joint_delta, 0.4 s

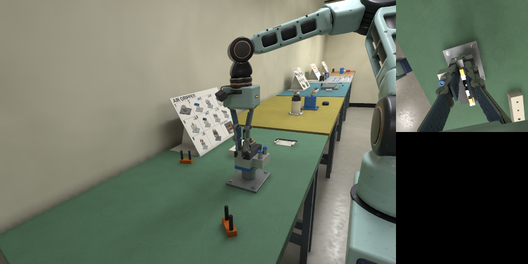R joints 83 52 96 121 -54 76 -53, 394 -97 150, 0 0 -100, 100 -2 0, 13. Torso joints 355. Base. Camera 115 488 400, 58 -76 -30, -80 -59 -8

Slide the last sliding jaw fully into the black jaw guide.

R517506499492494506473487 B500500500
